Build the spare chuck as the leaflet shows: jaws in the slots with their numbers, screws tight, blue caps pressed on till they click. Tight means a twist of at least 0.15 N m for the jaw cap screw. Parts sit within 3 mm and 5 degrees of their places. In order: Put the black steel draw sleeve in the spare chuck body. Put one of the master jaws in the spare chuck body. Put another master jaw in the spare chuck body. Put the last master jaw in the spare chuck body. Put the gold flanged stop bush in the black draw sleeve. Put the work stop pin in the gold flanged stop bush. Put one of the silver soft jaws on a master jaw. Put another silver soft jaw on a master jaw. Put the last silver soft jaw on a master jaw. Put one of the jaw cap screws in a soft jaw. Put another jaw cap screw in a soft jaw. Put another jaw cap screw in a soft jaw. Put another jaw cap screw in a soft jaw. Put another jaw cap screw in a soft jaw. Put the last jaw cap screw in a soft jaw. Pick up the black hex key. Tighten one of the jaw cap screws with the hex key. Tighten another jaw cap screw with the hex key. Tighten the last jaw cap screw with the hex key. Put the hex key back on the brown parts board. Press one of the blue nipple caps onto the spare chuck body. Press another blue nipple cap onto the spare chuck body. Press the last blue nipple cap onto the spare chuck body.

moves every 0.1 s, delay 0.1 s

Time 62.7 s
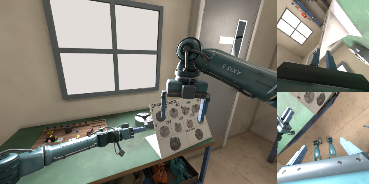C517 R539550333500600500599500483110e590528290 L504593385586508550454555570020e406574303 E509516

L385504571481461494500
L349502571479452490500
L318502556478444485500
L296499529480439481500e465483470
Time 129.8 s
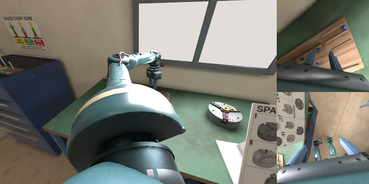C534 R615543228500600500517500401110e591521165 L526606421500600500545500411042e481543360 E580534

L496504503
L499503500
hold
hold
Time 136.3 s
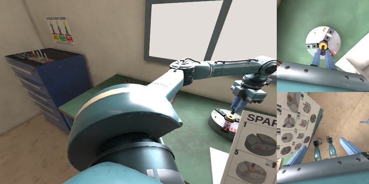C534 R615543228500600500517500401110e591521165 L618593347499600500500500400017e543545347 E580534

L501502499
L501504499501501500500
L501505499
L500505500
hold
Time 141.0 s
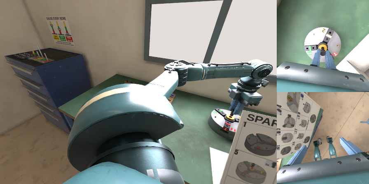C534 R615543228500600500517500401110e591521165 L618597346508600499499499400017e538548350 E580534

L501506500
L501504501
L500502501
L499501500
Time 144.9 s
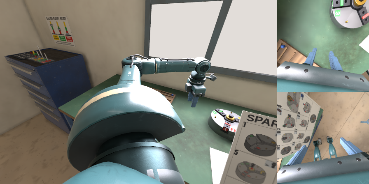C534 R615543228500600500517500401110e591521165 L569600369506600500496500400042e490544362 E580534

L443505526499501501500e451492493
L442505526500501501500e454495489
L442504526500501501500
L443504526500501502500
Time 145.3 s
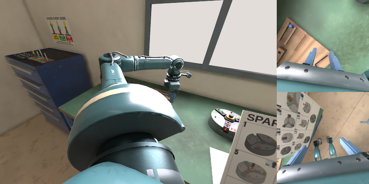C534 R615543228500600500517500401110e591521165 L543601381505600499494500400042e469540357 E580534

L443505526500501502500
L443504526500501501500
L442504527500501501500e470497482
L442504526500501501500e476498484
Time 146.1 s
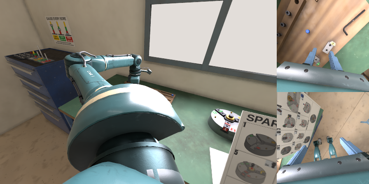C534 R615543228500600500517500401110e591521165 L493605404502600499491500400042e448538344 E580534

L445504525
L447504524501501502500
L457505520
L472506514501501501500
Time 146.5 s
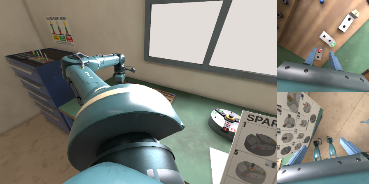C534 R615543228500600500517500401110e591521165 L470607414500600499490499401042e447539344 E580534

L486506508
L494504503
L499502500
hold
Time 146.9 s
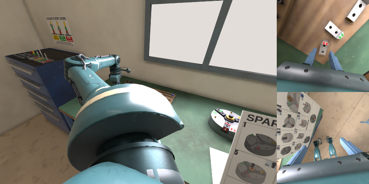C534 R615543228500600500517500401110e591521165 L466609416500600500489500401042e447540344 E580534

hold
hold
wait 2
L499505500
L499511499500499500500
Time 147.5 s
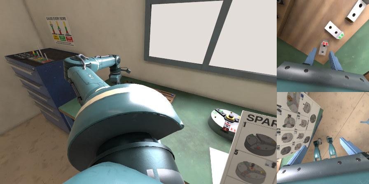C534 R615543228500600500517500401110e591521165 L466610416500600500489500401042e447541344 E580534

L500515499
L500517500
L500516500
L500513500
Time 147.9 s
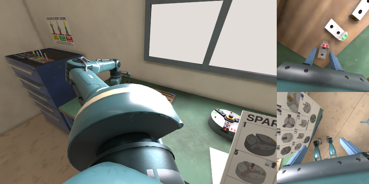C534 R615543228500600500517500401110e591521165 L466617416500600500490500400042e448543345 E580534

L500507500
hold
hold
L500500500500500500477
hold
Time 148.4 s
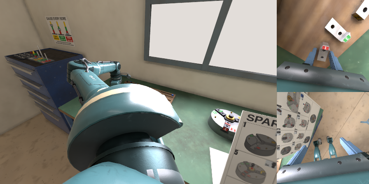C534 R615543228500600500517500401110e591521165 L466618416500600500490500400042e448544345 E580534

hold
hold
L500499500
L500492500
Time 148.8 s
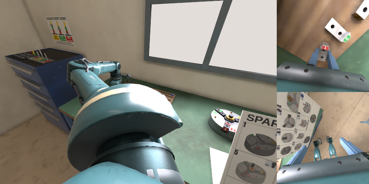C534 R615543228500600500517500401110e591521165 L466618416500600500490500400028e448544345 E580534

L501481499
L507467496500498500500
L516459491500497500500
L532470482500494500500
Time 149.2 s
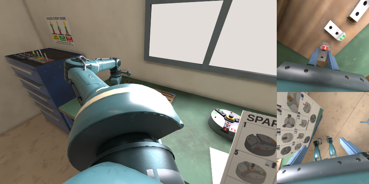C534 R615543228500600500517500401110e591521165 L468608415500600500492500400028e446539343 E580534

L547486475499492500500
L554495471499491500500
L555498470499490499500e504498503
L555499470500490499500e507501506
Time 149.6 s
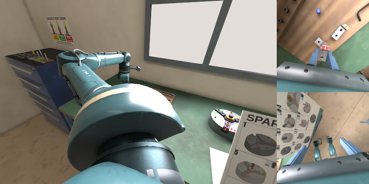C534 R615543228500600500517500401110e591521165 L488602404499600500504500400028e446535342 E580534

L554498470500490500500e512500510
L555498470499490500500e516501513
L555499470499490499500
L554498470499490499500
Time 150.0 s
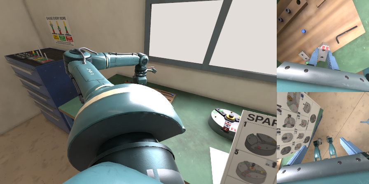C534 R615542228500600500517500401110e591521165 L512601391499600500519500402028e453535348 E580534

L554498470500490500500
L554498471500490500500
L554498471499490500500
L554498470499490499500
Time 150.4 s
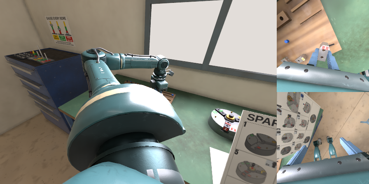C534 R615542228500600500517500401110e591521165 L536601377499600500534500406028e467538356 E580534

L554498470500490499500
L554498471500490500500
L554498471500490500500
L554498471500490500500
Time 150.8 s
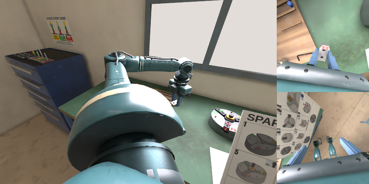C534 R615542228500600500517500401110e591521165 L560601364499600500548500412028e487544361 E580534

L554498471500490500500e554510503
L554498471500490499500
L555497470500490499500
L554498470500490500500
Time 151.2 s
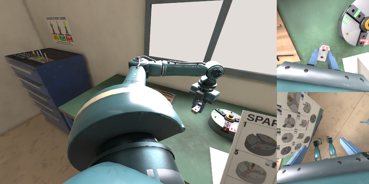C534 R615543228500600500517500401110e591521165 L583600351499600500561500421028e512548360 E580534

L552498472500491499500
L546498475500492499500
L537499480500493500500
L522502488
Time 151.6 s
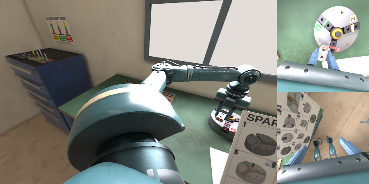C534 R615543228500600500517500401110e591521165 L605600339499600499571501430028e533551353 E580534

L509505495500499499500
L502504499
L500502500
L500500501
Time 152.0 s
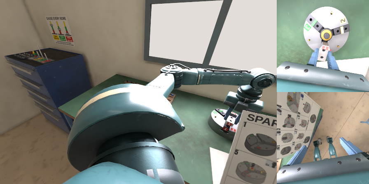C534 R615543228500600500517500401110e591521165 L609601336499600499573500431028e535551351 E580534

hold
hold
hold
hold
L500501500
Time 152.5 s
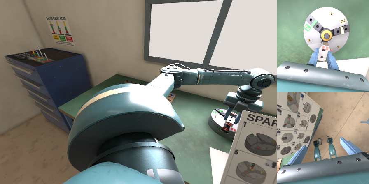C534 R615543228500600500517500401110e591521165 L609602337499600499573500431028e535551351 E580534

L500503500501499500500
L500506501
L499507500
L499507500
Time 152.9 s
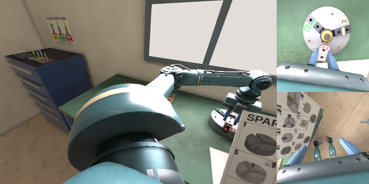C534 R615543228500600500517500401110e591521165 L609604337499600500573501432028e535552351 E580534

L500505500
hold
L500500500
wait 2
L500500500500500500514
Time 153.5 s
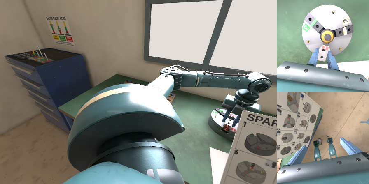C534 R615543228500600500517500401110e591521165 L609606337499600500573501432028e535553351 E580534

hold
hold
hold
L500495500
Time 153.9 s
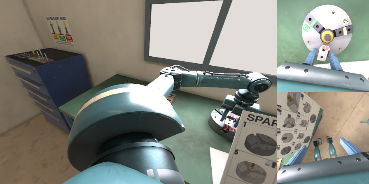C534 R615543228500600500517500401110e591521165 L609606337499600500573501432042e535553351 E580534

L500487500
L499473500e501488501
L498457501500499500500e499480502
L486457507500493500500
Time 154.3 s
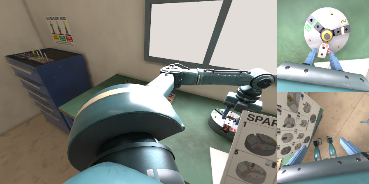C534 R615543228500600500517500401110e591521165 L609597337499600500573501432042e535548352 E580534

L466474517500483500500
L452493526499476500500
L446505529499474500500
L445511528500473500500
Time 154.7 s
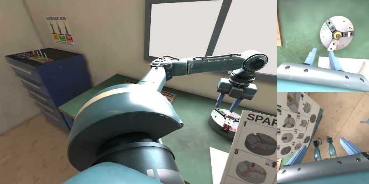C534 R615542228500600500517500401110e591521165 L593587346500600500589500454042e517546359 E580534

L444512528500472501500
L445512529499472501500
L445512529499473500500
L445511529500473500500
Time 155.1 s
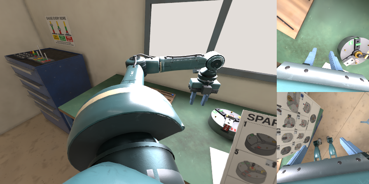C534 R615542228500600500517500401110e591521166 L569592358500600500600500495042e490544362 E580534

L445511529500473501500
L445511529499473501500
L445511529499473500500
L445511529500473500500e457491482
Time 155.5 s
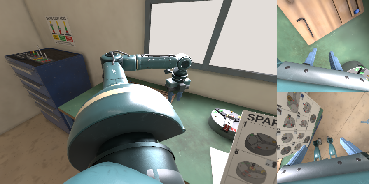C534 R615542228500600500517500401110e591521166 L545597371500600499593501536042e468538356 E580534

L446511529500473500500e461495481
L446512529500472500500
L445512529500472500500
L447511528500474501500
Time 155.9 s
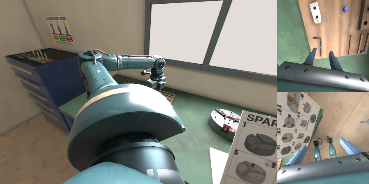C534 R615543228500600500517500401110e591521165 L521603384500600499570500571042e453536348 E580534

L450510526500476501500
L461509521501481500500
L475508513501488500500
L488507506500494500500
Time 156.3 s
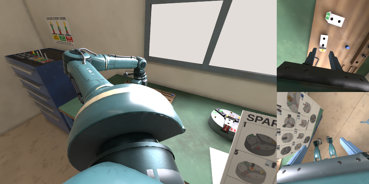C534 R615543228500600500517500401110e591521165 L501607395500600500544500590042e448535344 E580534

L496505503
L500503501
hold
hold
